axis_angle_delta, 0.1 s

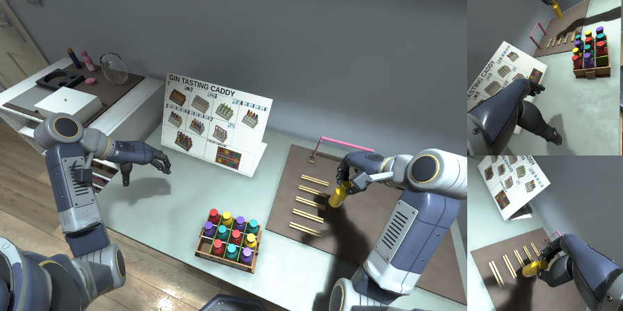R 437 -241 230, 0 -1 -100, 97 25 0, 15, tips 14 29 124, 24 58 126, 6 60 125, -10 42 56, -22 42 51. L 428 300 183, 0 0 -100, -50 87 0, 96, tips 15 12 123, 21 -106 124, 4 -106 125, -13 -107 122, -28 -104 102. Base. Camera 109 10 710, 63 8 -78, 12 -99 0

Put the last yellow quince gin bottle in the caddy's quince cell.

right position: -1.7 4.6 0.2; rotation: 0.10 0.15 0.98 4.1; gripper: 0.0; thumb: 0.2 1.1 -0.3; index: -0.2 -0.8 -0.3; middle: 0.0 -0.4 -0.2; ring: 0.0 0.0 0.0; little: 0.0 0.0 0.0
left position: 0.0 0.0 0.0; rotation: -0.06 -0.97 0.23 0.1
base: 0.0 0.0 0.0
